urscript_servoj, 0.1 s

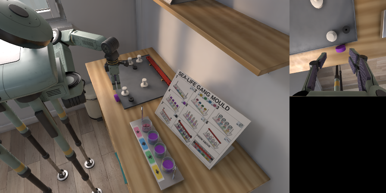R joints -93 112 56 138 50 94 -42, 471 57 138, 0 0 -100, -21 -98 0, 65. Torso joints 616. Base. Camera 308 -755 853, 27 64 -72, 92 -40 -1
servoj([-1.6243, 1.9464, 0.9715, 2.4172, 0.8794, 1.6450, -0.7269])
rq_move(117)
set_torso([0.616])
set_base([0.000, 0.000, 0.0000])

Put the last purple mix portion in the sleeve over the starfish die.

servoj([-1.6144, 1.9296, 0.9941, 2.4706, 0.9034, 1.6142, -0.9868])
